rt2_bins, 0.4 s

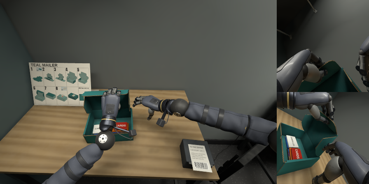R 581 -5 1013, 25 34 -91, 53 73 43, 88, tips 15 -5 124, 21 98 125, 4 99 125, -12 98 122, -27 98 106. L 594 111 1126, 97 1 -25, -25 9 -96, 0, tips 15 -40 123, 21 -51 126, 5 -51 125, -12 -48 122, -28 -49 109. Base. Camera 134 1 1520, 77 2 -64, 3 -100 0

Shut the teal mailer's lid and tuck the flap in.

0 128 128 128 128 128 128 20 128 128 128 128 128 128 128 128 128 128 128 128 128 128 128 127 129 127 128 123 128 255 128 128 128 128 128 128 128 128 128 128 128 128 128 128 128 128 128 128
